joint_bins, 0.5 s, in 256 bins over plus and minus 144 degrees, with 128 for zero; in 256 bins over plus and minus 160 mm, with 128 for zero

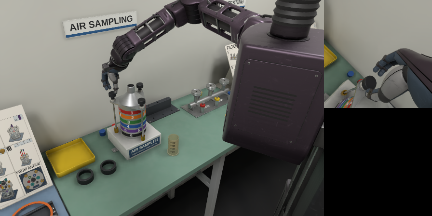R joints 103 33 -124 92 61 -58 91, 592 -155 1046, -4 1 -100, 95 -30 -4, 34, tips 13 16 105, 20 62 105, 6 63 105, -8 34 56, -17 33 50. Torso joints 785. Base. Camera 47 478 1487, 39 -75 -54, -88 -47 1

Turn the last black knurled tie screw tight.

126 131 129 127 127 136 116 110 128 128 128 128 128 128 128 128 128 128 128 128 128 128 128 128 128 128 128
